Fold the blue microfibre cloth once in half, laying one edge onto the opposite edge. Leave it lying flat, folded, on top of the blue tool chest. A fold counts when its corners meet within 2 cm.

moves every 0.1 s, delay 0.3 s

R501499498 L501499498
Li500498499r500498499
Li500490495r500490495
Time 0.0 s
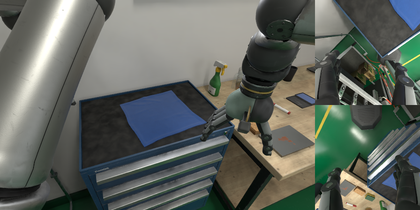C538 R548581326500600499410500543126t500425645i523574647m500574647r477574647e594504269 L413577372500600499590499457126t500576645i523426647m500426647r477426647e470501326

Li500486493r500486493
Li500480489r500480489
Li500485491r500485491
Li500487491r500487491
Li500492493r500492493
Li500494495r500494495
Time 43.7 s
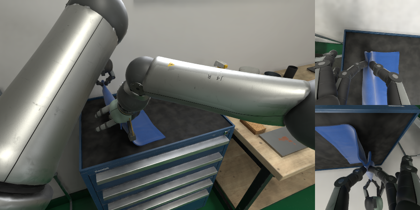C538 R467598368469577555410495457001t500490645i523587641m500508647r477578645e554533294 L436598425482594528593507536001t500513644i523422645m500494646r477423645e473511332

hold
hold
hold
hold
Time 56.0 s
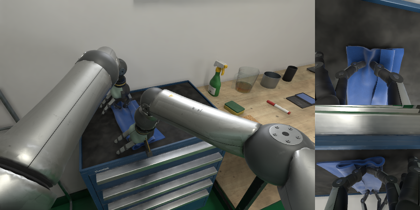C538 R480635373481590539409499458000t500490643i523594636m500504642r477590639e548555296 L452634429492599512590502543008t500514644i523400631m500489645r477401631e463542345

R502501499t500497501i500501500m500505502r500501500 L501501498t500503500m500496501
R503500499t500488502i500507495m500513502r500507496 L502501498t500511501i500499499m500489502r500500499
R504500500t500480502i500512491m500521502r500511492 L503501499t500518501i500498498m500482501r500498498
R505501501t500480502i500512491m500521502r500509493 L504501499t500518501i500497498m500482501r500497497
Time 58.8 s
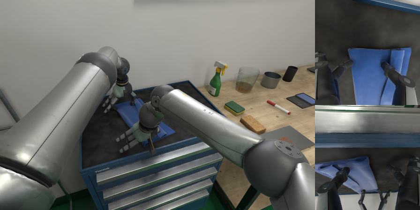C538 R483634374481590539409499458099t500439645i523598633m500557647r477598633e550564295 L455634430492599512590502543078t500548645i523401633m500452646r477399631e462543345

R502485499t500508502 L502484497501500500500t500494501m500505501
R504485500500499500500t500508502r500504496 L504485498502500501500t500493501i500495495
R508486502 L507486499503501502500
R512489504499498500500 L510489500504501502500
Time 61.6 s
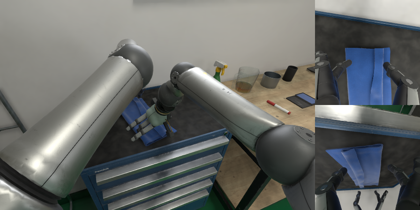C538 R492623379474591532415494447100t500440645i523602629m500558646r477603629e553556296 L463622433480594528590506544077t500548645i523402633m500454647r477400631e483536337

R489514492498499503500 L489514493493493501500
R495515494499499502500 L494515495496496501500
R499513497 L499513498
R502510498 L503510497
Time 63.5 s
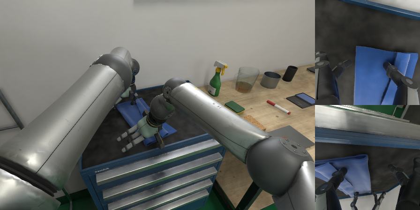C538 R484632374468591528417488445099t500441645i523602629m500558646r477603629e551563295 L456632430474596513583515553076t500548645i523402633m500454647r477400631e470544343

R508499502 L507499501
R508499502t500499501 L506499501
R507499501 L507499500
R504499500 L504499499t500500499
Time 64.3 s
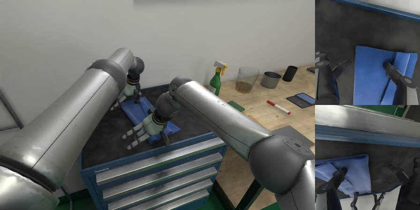C538 R489632377468591528417488445099t500441646i523602629m500558646r477603629e552563295 L460632433474596513583515553076t500547645i523402633m500454647r477400631e467548344

hold
L501498496
hold
L500499496
L500499496
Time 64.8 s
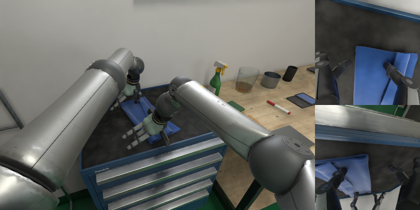C538 R489632377468591528417488445100t500440645i523602629m500558646r477603629e552563295 L460632433474596513583515553076t500548644i523402633m500454647r477400631e466548344

hold
Lt500501501
R501498497
R501497497 L500497496
R501497498
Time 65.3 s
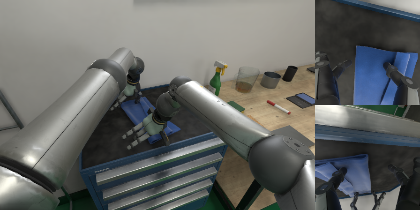C538 R489632377468591528417488445100t500440645i523602629m500558646r477603629e552563295 L460632432474596513583515553077t500548645i523402633m500454647r477400631e467547344

R502498499t500501500 L502497497
R503499499 L503499498501500501500t500499500
R504499500 L504499499502500501500
R506499501 L506499499502500501500
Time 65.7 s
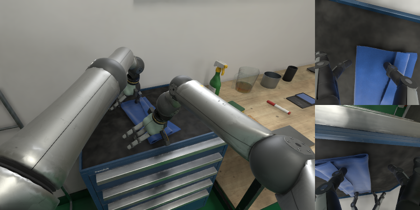C538 R489632377468591528417488445100t500440645i523602629m500558646r477603629e552562295 L460632432474596513583515553077t500549645i523402633m500454647r477400631e467547344

R507498501 L507498499502500501500
R507498501 L507499499503500502500
R507499501 L507499500503500502500
R507499501 L507499500502500501500
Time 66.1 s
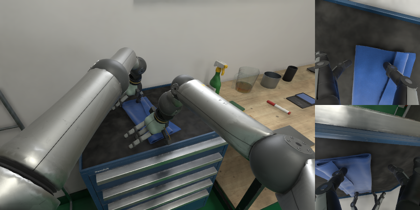C538 R491632378468591528417488445099t500441645i523602629m500558646r477603629e553562295 L463632434473595515583515554076t500548645i523402633m500454647r477400631e469547343

R507499502 L506499500503500501500
R504499501 L504499499
R502499498 L503498498
hold
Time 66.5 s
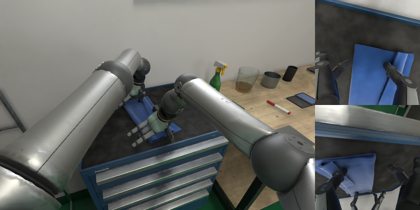C538 R494632380468591528417488445099t500441645i523602629m500558646r477603629e552561295 L465632435471594519583515555076t500548645i523402633m500454647r477400631e472548342

hold
hold
hold
hold
R502499497
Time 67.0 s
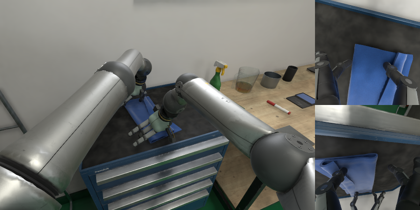C538 R494632380468591528417488445099t500441645i523602629m500558646r477603629e552561295 L466632435471594520583514555076t500548645i523402633m500454647r477400631e472548342

hold
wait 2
R502499498 L502498497501500501500
R504498500 L504497498
R507497501 L506496499501500501500
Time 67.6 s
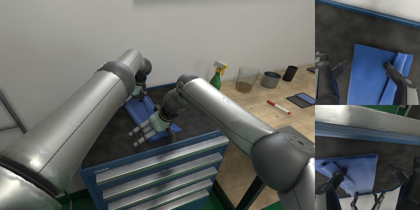C538 R494632380468591528417488445099t500441645i523602629m500558646r477603629e553561295 L466632435471594520583514555076t500548645i523402633m500454647r477400631e472548342

R508497502 L506496500502500501500
R509497502 L507496500502500501500
R510497502 L508496501502500501500
R510497502 L508497501502500501500
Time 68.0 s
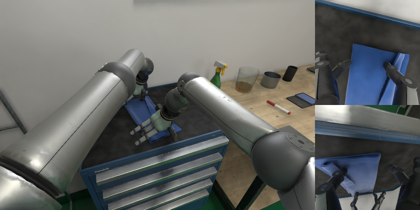C538 R497631382468591528417488445099t500441645i523602629m500558646r477603629e553560295 L468631437469593522582515555076t500548645i523402633m500454647r477400631e473549342

R509497502 L508498500502500501500
R509497502 L508498500502500501500
R509497502 L508498501502500501500
R509499502 L507499500502500501500
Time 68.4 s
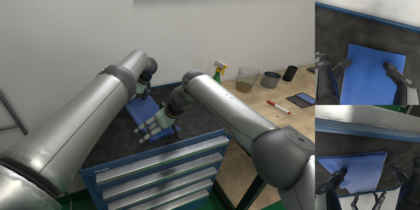C538 R501630384468591528417488445099t500441645i523602629m500558646r477603629e552559295 L471630438468592524582514555076t500548645i523402633m500454647r477400631e473551342

R508500501 L506499499502500501500
R508499501e493494500 L506498499502500501500
R508499500e497494500 L505499499502500501500
R507499499e497496500 L504499498
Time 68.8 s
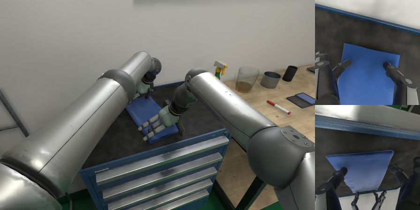C538 R504630386468591528417488445099t500441645i523602629m500558646r477603629e550558295 L474630440467591526582514556076t500548645i523402633m500454647r477400631e472553343

R505499498e495499500 L503499497
R503499497e495500499 L501498497501500501500
Re496500501
hold
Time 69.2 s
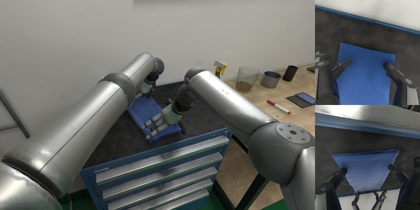C538 R507630388468591528417488445099t500441645i523602629m500558646r477603629e549555296 L477630442466590527582514556076t500548645i523402633m500454647r477400631e472556343

hold
hold
hold
L499498495
R501499495 L499497494
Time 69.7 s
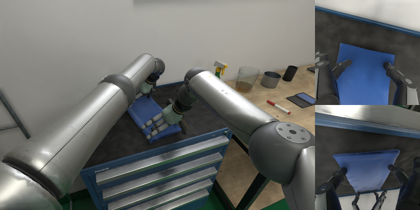C538 R507630388468591528417488445099t500441645i523602629m500558646r477603629e550555296 L477630442465589528582515556076t500548645i523402633m500454647r477400631e472557342

hold
hold
hold
hold
R500494494 L498493495
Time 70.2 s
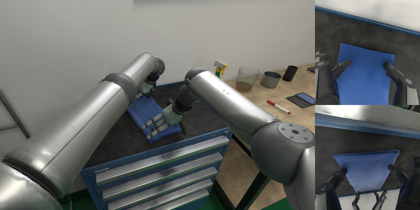C538 R507630388468591528417488445099t500441645i523602629m500558646r477603629e550555296 L477630441465589528582514556076t500548645i523402633m500454647r477400631e473556342

R502486492501500500500 L497487493501500500500
R504477486503500501500 L495479487502501500500
R506471479503500501500 L490472481502501500500
R509465472504500502500 L485464477502500500500
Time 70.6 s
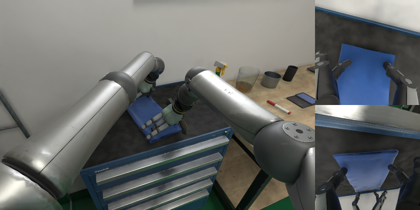C538 R507628387468591528417488445099t500441645i523602629m500558646r477603629e552554295 L476628441465589528582514556076t500548645i523402633m500454647r477400631e473555342

R508462468504500502500 L479462474502500499500
R508464468503499501500 L476464474502499499500
R505468470503499501500 L477468476502499500500e518478483
R504474475 L480475480
